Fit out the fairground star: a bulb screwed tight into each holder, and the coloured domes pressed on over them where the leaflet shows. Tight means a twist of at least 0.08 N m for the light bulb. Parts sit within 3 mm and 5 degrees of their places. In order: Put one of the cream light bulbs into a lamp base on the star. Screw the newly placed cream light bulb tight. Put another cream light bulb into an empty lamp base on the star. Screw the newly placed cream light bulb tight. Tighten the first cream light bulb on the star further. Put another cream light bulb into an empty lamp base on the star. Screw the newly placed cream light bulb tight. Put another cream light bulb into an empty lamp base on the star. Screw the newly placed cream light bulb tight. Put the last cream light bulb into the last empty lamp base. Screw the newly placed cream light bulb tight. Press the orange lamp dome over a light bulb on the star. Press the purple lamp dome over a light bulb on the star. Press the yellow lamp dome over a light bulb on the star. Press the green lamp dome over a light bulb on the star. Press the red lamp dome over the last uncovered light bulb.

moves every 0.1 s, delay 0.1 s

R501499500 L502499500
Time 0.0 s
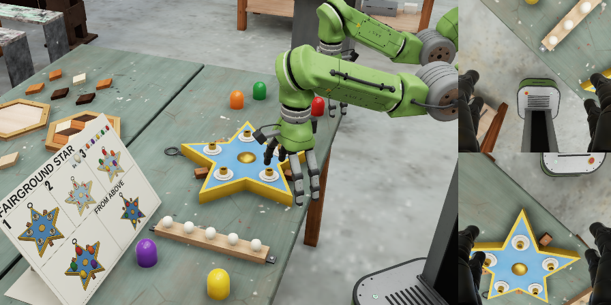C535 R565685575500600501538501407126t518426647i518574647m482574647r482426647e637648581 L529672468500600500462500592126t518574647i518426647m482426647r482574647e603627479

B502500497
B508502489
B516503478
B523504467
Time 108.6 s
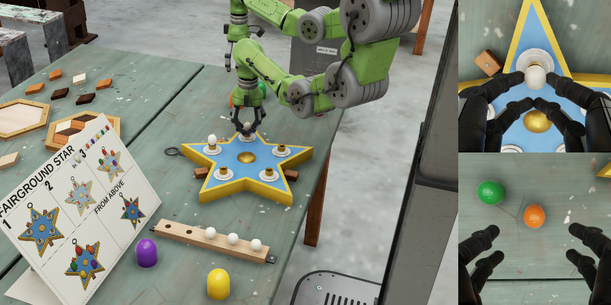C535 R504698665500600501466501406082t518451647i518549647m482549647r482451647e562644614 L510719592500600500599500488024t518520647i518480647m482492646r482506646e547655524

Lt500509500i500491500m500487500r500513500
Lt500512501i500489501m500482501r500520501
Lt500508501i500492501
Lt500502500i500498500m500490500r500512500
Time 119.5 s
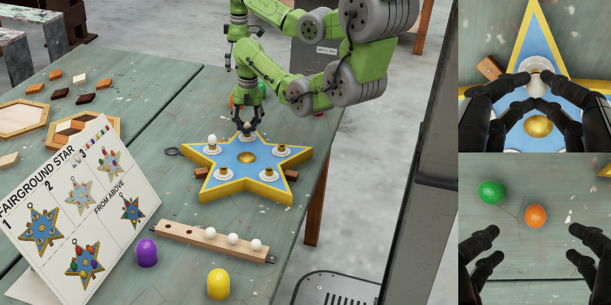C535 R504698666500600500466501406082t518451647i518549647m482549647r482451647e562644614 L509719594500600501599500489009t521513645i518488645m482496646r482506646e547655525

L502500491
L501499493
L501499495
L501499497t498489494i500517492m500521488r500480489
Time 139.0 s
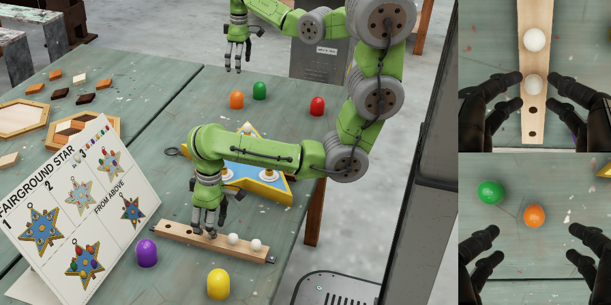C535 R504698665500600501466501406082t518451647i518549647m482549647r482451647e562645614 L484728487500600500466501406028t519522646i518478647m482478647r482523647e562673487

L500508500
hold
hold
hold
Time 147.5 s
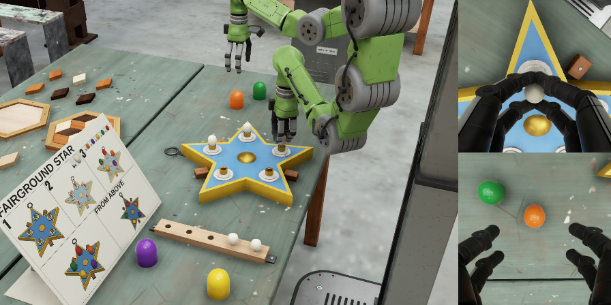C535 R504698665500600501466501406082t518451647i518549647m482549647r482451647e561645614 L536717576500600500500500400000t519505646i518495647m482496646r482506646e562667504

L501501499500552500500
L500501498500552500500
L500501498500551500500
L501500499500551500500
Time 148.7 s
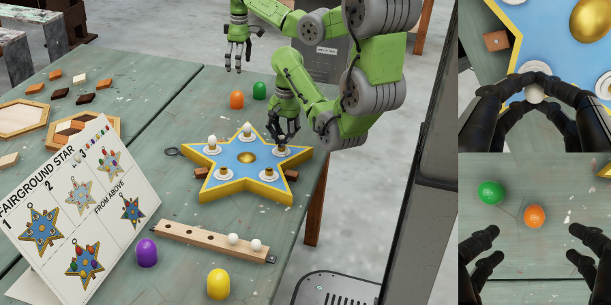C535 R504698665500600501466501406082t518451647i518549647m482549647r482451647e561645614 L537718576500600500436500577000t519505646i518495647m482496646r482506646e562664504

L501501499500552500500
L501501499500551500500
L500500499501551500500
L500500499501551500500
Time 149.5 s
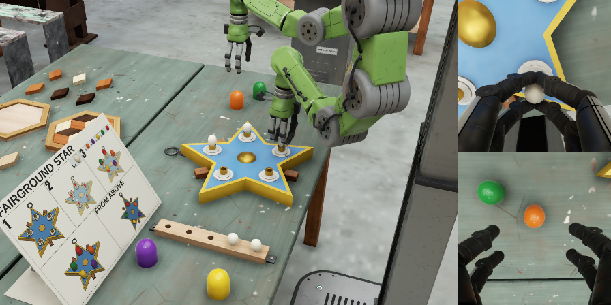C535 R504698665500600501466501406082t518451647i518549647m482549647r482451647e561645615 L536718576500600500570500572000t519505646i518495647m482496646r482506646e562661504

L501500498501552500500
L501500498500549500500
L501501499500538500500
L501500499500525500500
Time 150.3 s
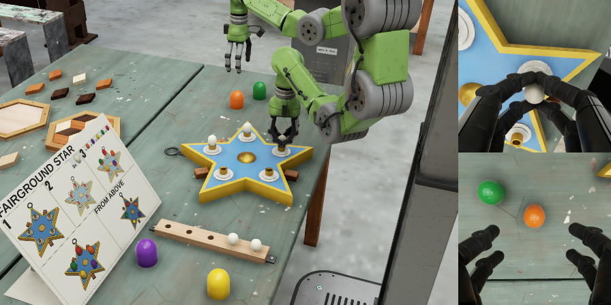C535 R504698665500600501466501406082t518451647i518549647m482549647r482451647e561645615 L536718576500600500599500489000t519505646i518495647m482496646r482506646e562660503

Lt500484492i500525486r500476487
Lt499491494i500516490m500515491r500485491
Lt499504499i500499497m500498498r500501498
Lt500513500i500486499m500486500r500513500
Lt500514502i500485501m500485501r500514501
Lt500511502i500485502
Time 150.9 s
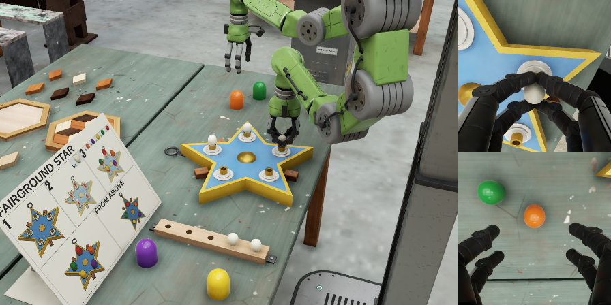C535 R504698665500600501466501406082t518451647i518549647m482549647r482451647e561645614 L536719576500600500599500489007t519513645i518490645m482490645r482511645e562660503

Li500493501r500506501
Lt500501500
L500500500500498500500
L500500500500490500500
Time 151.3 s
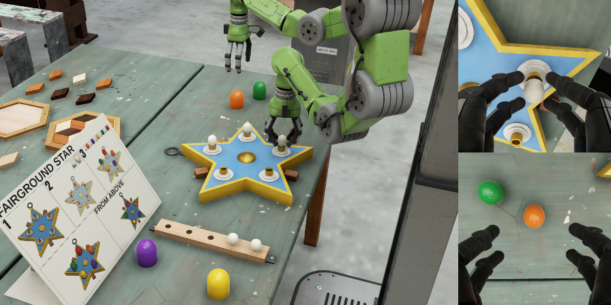C535 R504698665500600501466501406082t518451647i518549647m482549647r482451647e561645614 L536719576500600500599500489024t519520647i518480647m482480647r482520647e562660503

L501499499500480500500
L501499498500466500500
L500500499500453500500
L500500499500447501500
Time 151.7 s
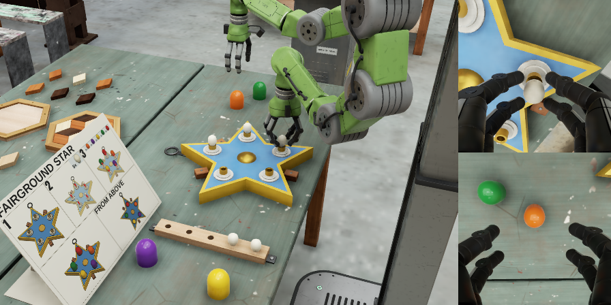C535 R504698665500600501466501406082t518451647i518549647m482549647r482451647e561645614 L536719576500600500592500539024t519520647i518480647m482480647r482520647e562661504

L500499499500447501500
L501499499501447500500
L501499499501446500500
L501499499500447500500
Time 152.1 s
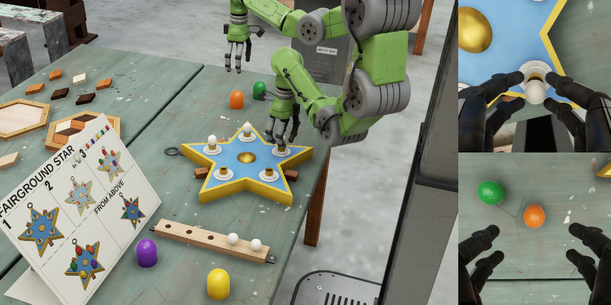C535 R504698665500600501466501406082t518451647i518549647m482549647r482451647e561645615 L536719576500600500535500594024t519520647i518480647m482480647r482520647e562662503

L500500499500447500500
L500500499500446500500
L501499499500447500500
L501499498500447500500
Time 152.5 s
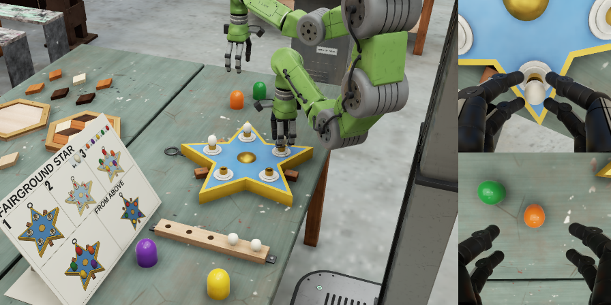C535 R504698665500600501466501406082t518451647i518549647m482549647r482451647e561645615 L536719576500600500465500594024t519520647i518480647m482480647r482520647e562664503

L501500498500446500500
L500500499500446500500
L500499499500447500500
L501499499500447500500
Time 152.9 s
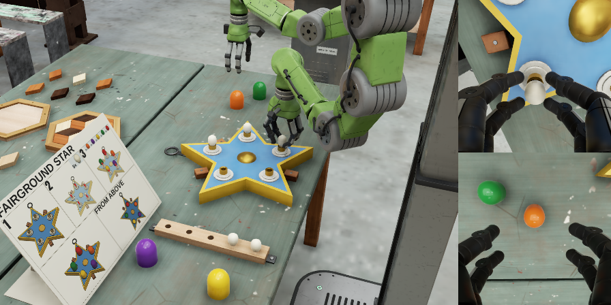C535 R504698665500600501466501406082t518451647i518549647m482549647r482451647e561645615 L536719576500600500405500530024t519520647i518480647m482480647r482520647e562665503

L501499499500446500500
L501500499500447500500
L500500499500447500500
L500500499500446500500
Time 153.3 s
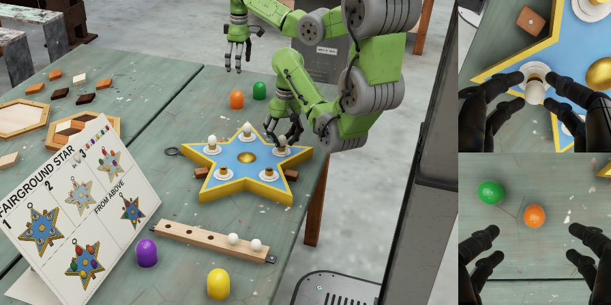C535 R504698665500600501466501406082t518451647i518549647m482549647r482451647e561645615 L537719576500600500408500460024t519520647i518480647m482480647r482520647e562666503

L500499499500446500500
L501499498500447500500
L501499499500447500500
L501500499501446500500
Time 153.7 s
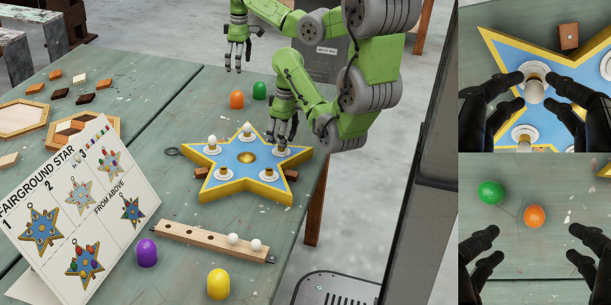C535 R504698665500600501466501406082t518451647i518549647m482549647r482451647e561645614 L536719576500600500476500403024t519520647i518480646m482480647r482520647e562667504

L501500499501446500500
L501499499500447500500i500501500
L500499499500449500500
L500499499500459500500
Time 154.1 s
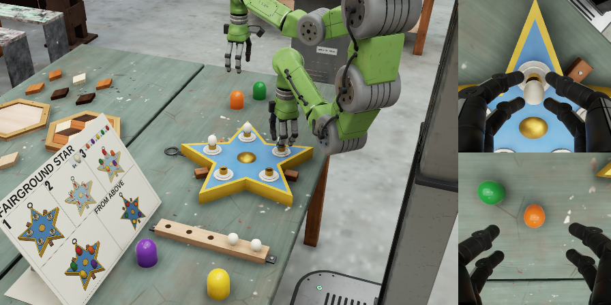C535 R504698665500600501466501406082t518451647i518549647m482549647r482451647e561645614 L536719576500600500545500410024t519520647i518480646m482480647r482520647e562667504

L501500498500473500500
L501500498500486500500
hold
hold
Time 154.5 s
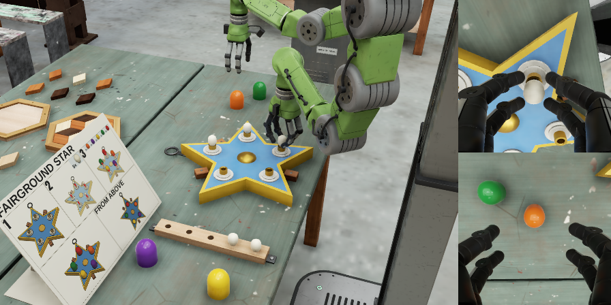C535 R504698665500600501466501406082t518451647i518549647m482549647r482451647e561645614 L536719576500600500573500432023t519520647i518480646m482480647r482520647e562668504

Lt500497500i500502500m500503500r500497500
Lt500495500i500505500m500505500r500495500
Lt500495500r500495500
Lt500495500i500505500m500505500r500495500
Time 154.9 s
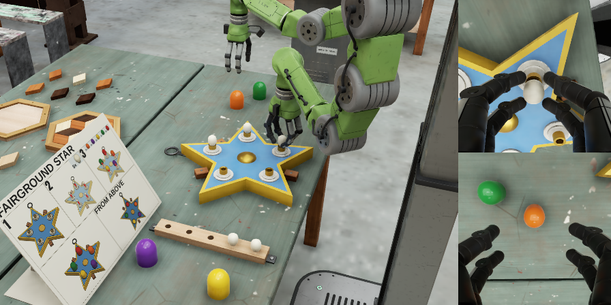C535 R504698665500600501466501406082t518451647i518549647m482549647r482451647e561645614 L536719576500600500573500431014t519515647i518484646m482484647r482516647e562668504

Lt500495500i500505500m500505500r500495500
Lt500495500i500505500m500505500r500495500
Lt500495500i500505500m500505500r500495500
Lt500495500i500505500m500505500r500495500
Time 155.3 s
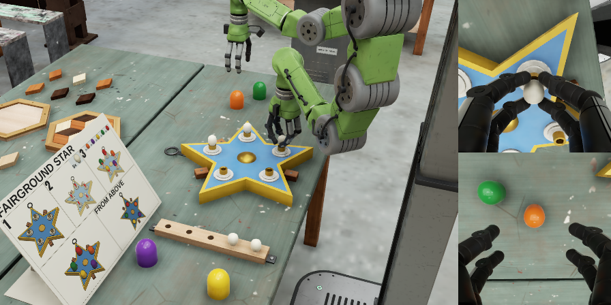C535 R504698665500600501466501406082t518451647i518549647m482549647r482451647e561645614 L536719576500600500573500431004t519510647i518489647m482489647r482511647e562668504

Lt500495500i500505500m500505500r500495500
Lt500496500i500505500m500505500r500494500
Lt500496498i500505498m500505498r500495498
Lt500491496i500513494m500512494r500488494
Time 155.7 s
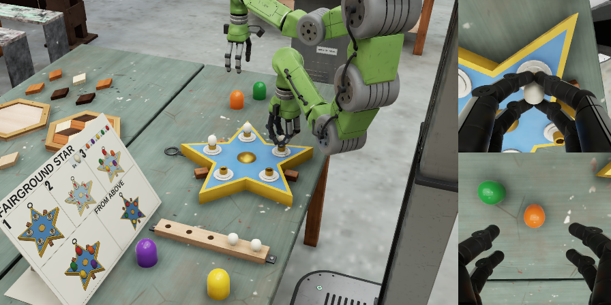C535 R504698665500600501466501406082t518451647i518549647m482549647r482451647e561645614 L536719576500600500573500431000t519505646i518493647m482493647r482505646e562668504

Lt500487493i500519490m500519490r500482490
Lt500487494i500519491m500519491
L501499499501502500500
L501499499501509500500
L500499498500520500500
L500499499500535500500
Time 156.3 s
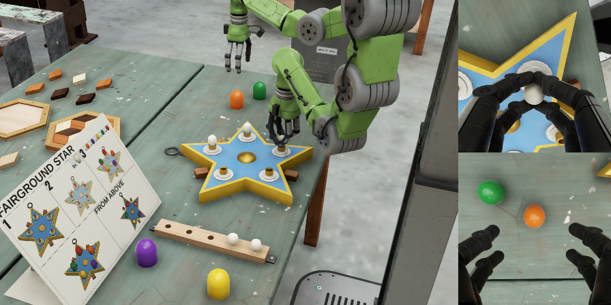C535 R504698665500600501466501406082t518451647i518549647m482549647r482451647e561645614 L536719576500600500565500424000t519504646i518493647m482494646r482505646e562668504

L501499499500547500500
L501499499500552500500t499487493i500521489m500520489r500481490
L501499499500554500500t499485492i500523487m500522487r500479488
L501499499500554500500t500484491i500525486m500524486r500476487
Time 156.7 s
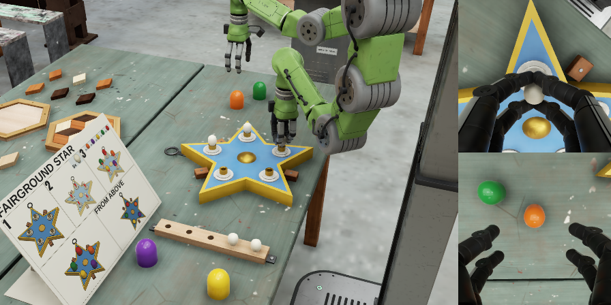C535 R504698665500600501466501406082t518451647i518549647m482549647r482451647e561645614 L536719576501600500501500400000t519504646i518493647m482494646r482505646e562667504

L501499499500554500500t500484491
L501499498501554500500
L501500498501554500500m500524486
L501500498500554500500
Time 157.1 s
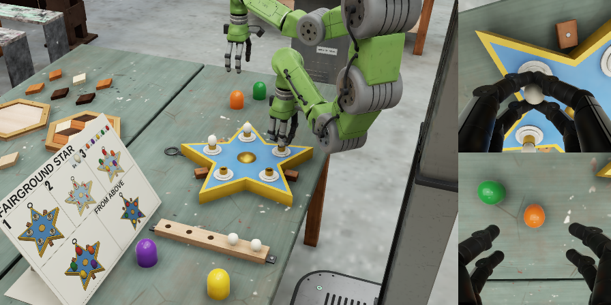C535 R504698665500600501466501406082t518451647i518549647m482549647r482451647e561645614 L536719576501600500427501431000t519503646i518493647m482495646r482505646e562666503

L501499498500554500500
L501500498500554500500
L501500498500554501500
L501500498500554501500
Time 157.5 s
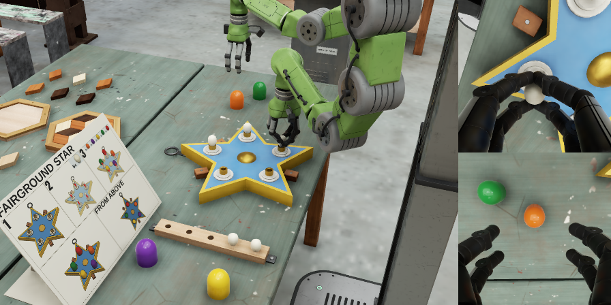C535 R504698665500600501466501406082t518451647i518549647m482549647r482451647e561645614 L537719576500600500401500517000t519503646i518493647m482495646r482505646e562665503

L501499498500554500500
L500500498500553500500
L500500499500553500500
L500499499500554500500
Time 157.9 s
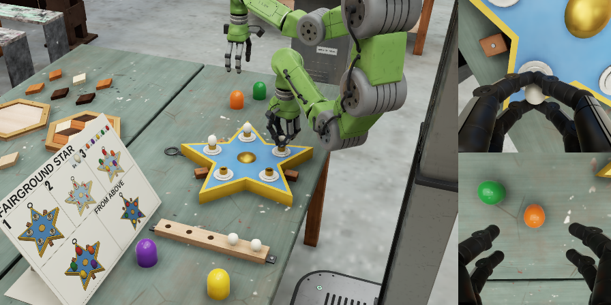C535 R504698665500600501466501406082t518451647i518549647m482549647r482451647e561645614 L537719576500600499444500583000t519503646i518493647m482495646r482505646e562664503

L500499499500554500500
L501500499500554500500
L501500499501554500500
L501499499501554500500
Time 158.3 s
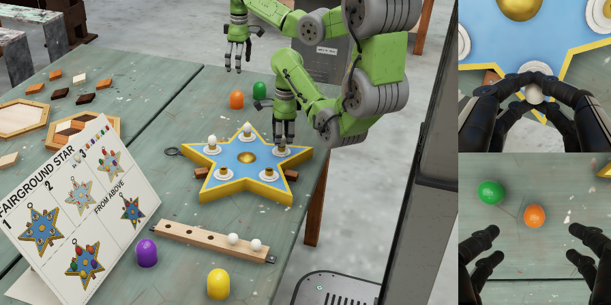C535 R504698665500600501466501406082t518451647i518549647m482549647r482451647e561645614 L536719576500600499513501599000t519503646i518493647m482495646r482505646e562662503

L501500498500554500500e500500501
L501500499500554500500
L501499499500554500500
L501500499500553500500
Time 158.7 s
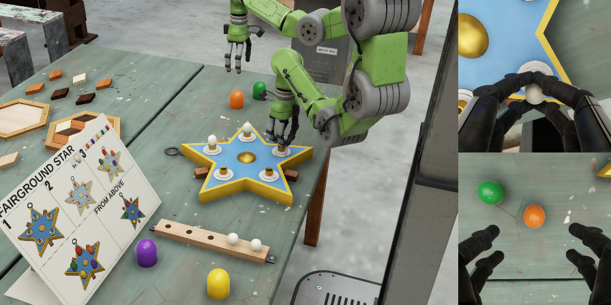C535 R504698665500600501466501406082t518451647i518549647m482549647r482451647e561646615 L536719576500600500581500558000t519503646i518493647m482495646r482505646e562662503

L501500499500551500500
L501500498500541500500
L501499498500528500500
L501499498500514500500
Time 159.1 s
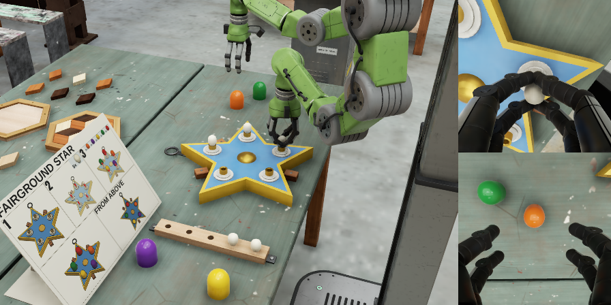C535 R504698665500600501466501406082t518451647i518549647m482549647r482451647e561646615 L536719576500600500600500490000t519503646i518493647m482495646r482505646e562660503

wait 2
Lr500477486
Lt499492495i500516491m500515491r500485491
Lt499506499i500500497m500499498r500502498
Lt499515500i500489499m500487500r500514500
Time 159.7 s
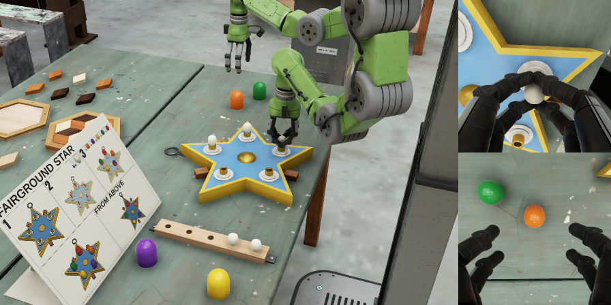C535 R504698665500600501466501406082t518451647i518549647m482549647r482451647e561646614 L536719576500600500599500487000t519505645i518493646m482494646r482505646e562660503

Lt500515501i500487501m500486501r500515501
Lt500512502i500487502
Lt500505501i500493501
Li500498500m500498500
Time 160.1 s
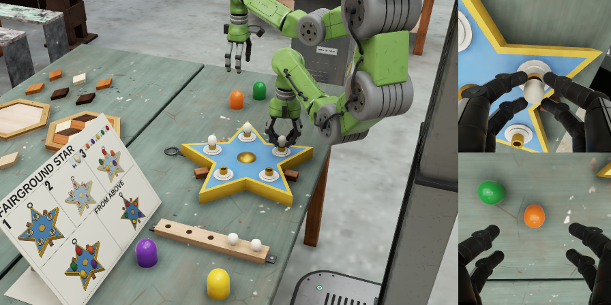C535 R504698665500600501466501406082t518451647i518549647m482549647r482451647e561646615 L536719576500600500599500487022t518519647i518481647m482481647r482519646e562660503

L500500500500499500500
L500500499500491500500
L500499499501480500500
L501499499501465500500
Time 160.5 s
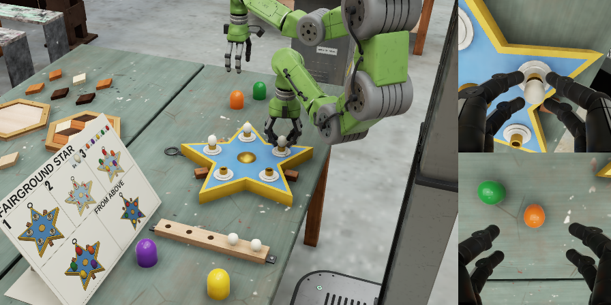C535 R504698665500600501466501406082t518451647i518549647m482549647r482451647e561646615 L536719576500600500600500497024t518520647i518480647m482480647r482520646e562661503

L501500499500452500500
L501500498500448500500
L500499499500447500500
L500499499500446500500
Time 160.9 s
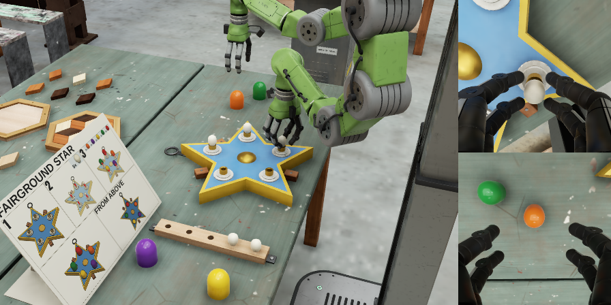C535 R504698665500600501466501406082t518451647i518549647m482549647r482451647e561646615 L536719575500600500578500562024t518520647i518480647m482480647r482520646e562662503

L500499499500446500500
L500499499500446500500
L501500498500446500500
L501500499500447500500
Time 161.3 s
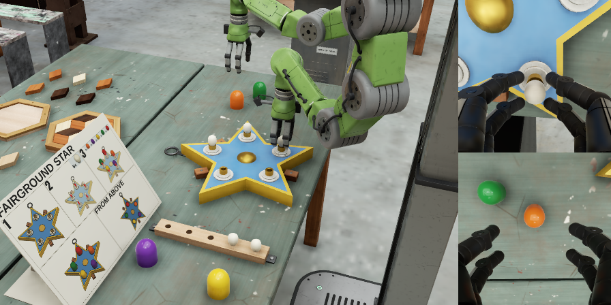C535 R504698665500600501466501406082t518451647i518549647m482549647r482451647e561646615 L536719576500600500507500600024t518520647i518480647m482480647r482520646e562664503

L501499499500447500500
L501499499500447500500
L500500499500446500500
L500500499500446500500
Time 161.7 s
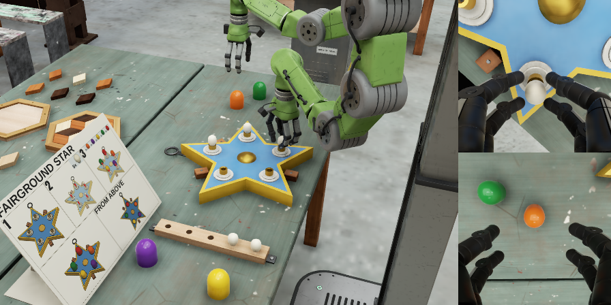C535 R504698665500600501466501406082t518451647i518549647m482549647r482451647e561646615 L537719576500600500433500574024t518520647i518480647m482480647r482520646e562665503

L500499499500446500500
L501499499500446500500
L501499499500447500500
L501500499500447500500
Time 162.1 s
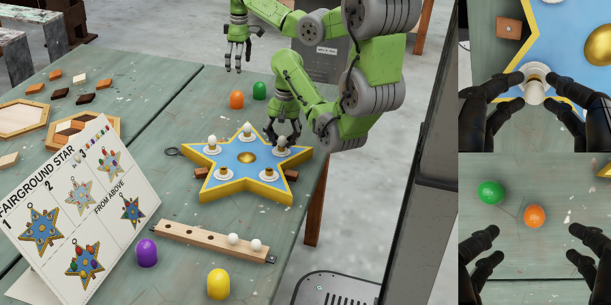C535 R504698665500600501466501406082t518451647i518549647m482549647r482451647e561646615 L536719576500600500400500501024t518520647i518480647m482480647r482520646e562666503

L501500498500446500500
L501500498500446500500
L500499499500447500500
L500499499500446500500
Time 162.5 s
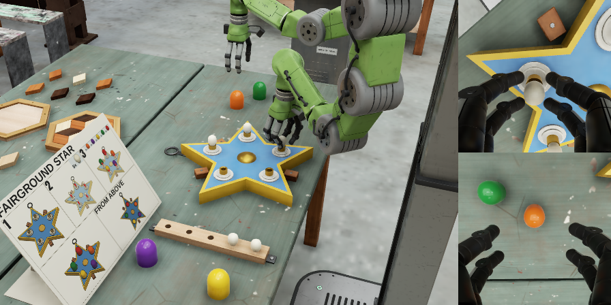C535 R504698665500600501466501406082t518451647i518549647m482549647r482451647e561646615 L536719576500600500431500428024t518520647i518480647m482480647r482520646e562667503

L501500499500446500500
L501500499500447500500
L501499499500447500500
L501499499500447500500
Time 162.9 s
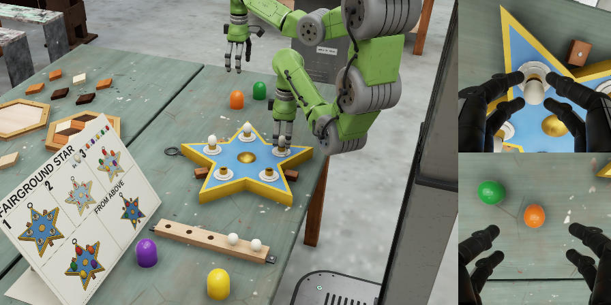C535 R504698665500600501466501406082t518451647i518549647m482549647r482451647e561646615 L536719576500600500515500401024t518520647i518480647m482480647r482520646e562668504

L501499499501448500500
L500499499501459500500
L500500498500473500500
L500500499500486500500
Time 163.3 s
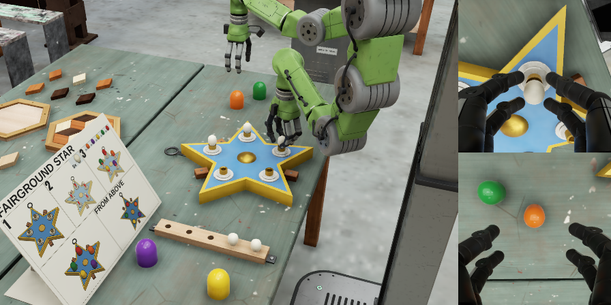C535 R504698665500600501466501406082t518451647i518549647m482549647r482451647e561646615 L536719576500600500567500426024t518520647i518480647m482480647r482520646e562668504

hold
hold
Lt500497500i500503500m500503500r500498500
Lt500495500i500505500m500505500r500495500
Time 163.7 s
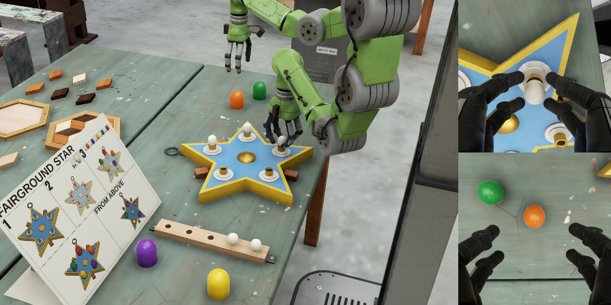C535 R504698665500600501466501406082t518451647i518549647m482549647r482451647e561646615 L536719576500600500572500431023t518520647i518480647m482481646r482520646e562668504

Lt500495500
Lt500495500i500505500m500505500r500495500
Lt500495500i500505500m500505500r500495500
Lt500495500i500505500m500505500r500495500
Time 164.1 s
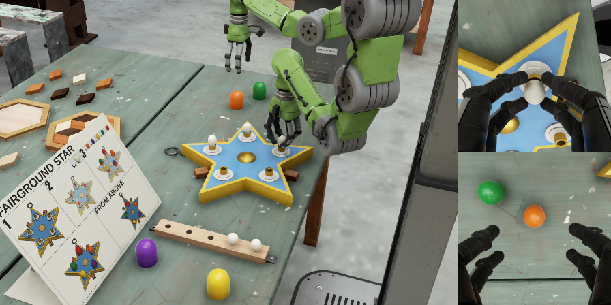C535 R504698665500600501466501406082t518451647i518549647m482549647r482451647e561646615 L536719576500600500572500431011t518513647i518486647m482486647r482514647e562668504

Lt500495500i500505500m500505500r500495500
Lt500495500i500505500m500505500r500495500
Lt500495500i500505500m500505500r500495500
Lt500495500i500505500m500505500r500495500
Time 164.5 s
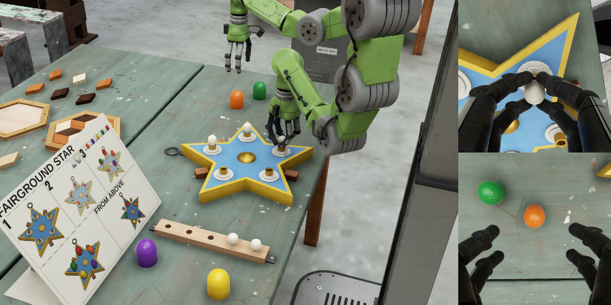C535 R504698665500600501466501406082t518451647i518549647m482549647r482451647e561646615 L536719576500600500572500431000t518508647i518491647m482492647r482509647e562668504

L501499498500502500500t500497499i500504499m500504499r500497499
L500499499500510500500t500492496i500511495m500511495r500489495
L500500499500520500500t500487493i500518491m500518491r500483491
L500500499500535500500t500486493i500520490m500519490r500481491
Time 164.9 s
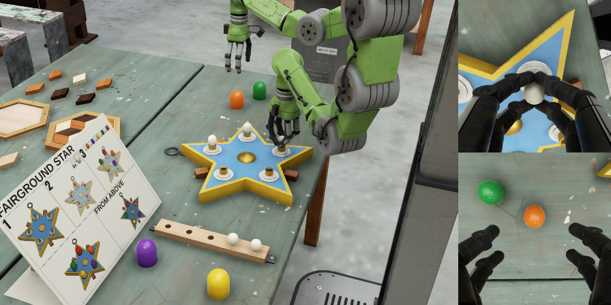C535 R504698665500600501466501406082t518451647i518549647m482549647r482451647e561646615 L536719576500600500561500420000t519505646i518493646m482495646r482506646e562668504

L501499499500547500500
L501499498500552500500t500486493i500520489m500519490r500480490
L501499499501554500500t500485492i500523488m500521488r500478488
L501499499500554500500t500483491i500525486m500524486r500476486
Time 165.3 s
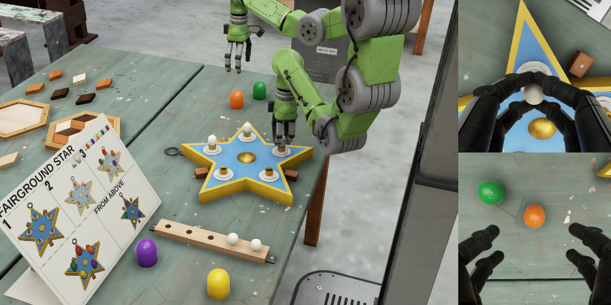C535 R504698665500600501466501406082t518451647i518549647m482549647r482451647e561646615 L536720576500600500489500401000t519504646i518494646m482495646r482506646e562667503

L501499499500554500500
L501499499500554500500
L501499499500554500500
L501499499500554500500
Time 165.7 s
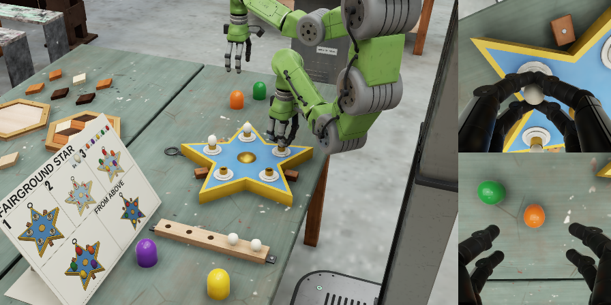C535 R504698665500600501466501406082t518451647i518549647m482549647r482451647e561646615 L536720576500600500420500440000t519504646i518494646m482495646r482506646e562667503

L501499498500554500500
L501499498501553500500
L501499498501554500500
L501499498500554500500
